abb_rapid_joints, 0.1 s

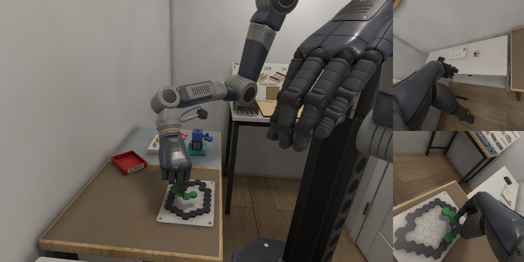R joints 16 21 -23 69 44 -77 -77, 475 -102 64, 0 0 -100, 23 97 0, 0, tips 15 37 124, 16 58 125, 7 45 63, -10 43 56, -22 42 51. L joints 4 31 -3 120 2 -114 0, 462 202 348, 0 0 -100, -100 0 0, 96, tips 15 12 123, 21 -106 124, 4 -106 125, -13 -107 122, -28 -104 102. Torso joints 752. Base. Camera 718 345 443, -50 -77 -39, -85 53 3
T_ROB_R: MoveAbsJ [16.4,20.6,-22.7,68.6,43.6,-77.5,-76.7], vmax, fine, tool0;
T_ROB_R: g_MoveTo 0.0;
T_ROB_R: Set_thumb [15.4,37.1,123.8];
T_ROB_R: Set_index [15.9,58.3,124.8];
T_ROB_R: Set_middle [6.9,44.6,63.1];
T_ROB_R: Set_ring [-10.1,43.4,55.7];
T_ROB_R: Set_little [-21.9,41.8,50.8];
T_ROB_L: MoveAbsJ [3.9,31.0,-2.7,119.9,2.3,-113.8,0.5], vmax, fine, tool0;
T_ROB_L: g_MoveTo 96.0;
T_ROB_L: Set_thumb [15.0,12.0,123.1];
T_ROB_L: Set_index [21.1,-105.7,124.2];
T_ROB_L: Set_middle [4.0,-106.2,125.3];
T_ROB_L: Set_ring [-12.6,-106.9,121.5];
T_ROB_L: Set_little [-28.2,-104.4,102.2];
Set_torso [751.5];
Set_base [0.0,0.0,0.0];

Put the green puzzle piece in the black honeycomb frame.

T_ROB_R: MoveAbsJ [16.2,20.8,-22.9,66.4,44.2,-76.8,-79.0], vmax, fine, tool0;
T_ROB_R: Set_thumb [17.1,49.2,119.8];
T_ROB_R: Set_index [17.4,46.5,120.6];
T_ROB_R: Set_middle [6.9,44.7,63.1];
T_ROB_R: Set_ring [-10.2,43.7,55.5];
T_ROB_R: Set_little [-21.3,41.0,51.4];
Set_base [-0.2,-0.1,0.0];
